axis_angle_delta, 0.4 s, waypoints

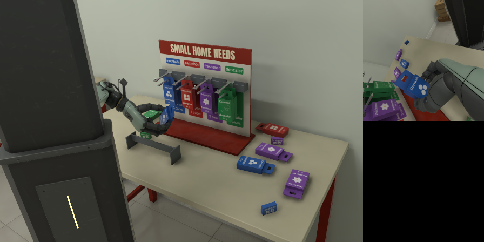R 330 -300 906, 19 -94 -27, -80 2 -60, 52, tips 19 19 149, 31 90 150, 9 90 150, -14 51 68. Base. Camera -857 -204 1522, 87 -12 -47, -18 -98 -9

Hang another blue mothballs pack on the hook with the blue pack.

position: 4.3 1.6 0.9; rotation: -0.55 0.46 0.69 25.4; gripper: 3.7; thumb: 0.1 1.6 -0.2; index: -0.1 -0.7 -0.1; middle: 0.0 -0.9 -0.2; ring: 0.0 0.0 0.0
base: 0.0 0.0 0.0
